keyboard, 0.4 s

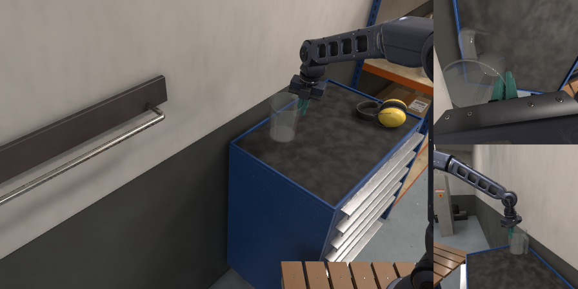R 289 729 1034, -6 100 3, 90 6 -43, 3. Camera 899, 0 65 76, 100 1 0

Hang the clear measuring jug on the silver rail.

> r19 x3
